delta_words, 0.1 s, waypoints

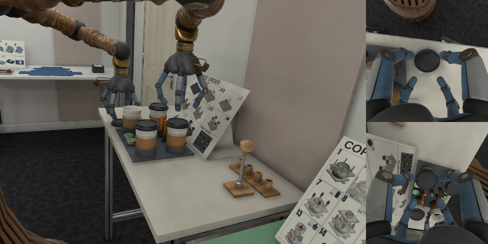R 12 251 943, 0 100 1, -99 0 10, 92, tips 0 -56 179, 56 0 179, 0 56 179, -56 0 179. L -261 395 1202, 0 100 -1, -97 0 24, 92, tips 0 56 179, 56 0 179, 0 -56 179, -56 0 179. Base. Camera 453, 3 33 94, 100 -9 0

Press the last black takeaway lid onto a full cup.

R right 11 up 2 near 26 tipleft 1t500499500i500500500m500501501r499500500 L down 4 tipaway 1 open 1t500500500i499500500m500500500r500500500 B500500500
